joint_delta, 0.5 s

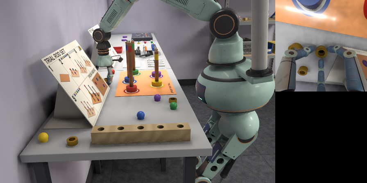R joints 19 49 82 4 41 -93, 534 -196 22, 1 0 -100, 34 94 1, 44, tips 0 -30 146, 25 15 146, -26 15 146. Torso joints 285. Base. Camera 347 1066 433, 1 -94 -35, -100 0 -4

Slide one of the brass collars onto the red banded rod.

R499519493501488499486t500509500i492495500m508495501
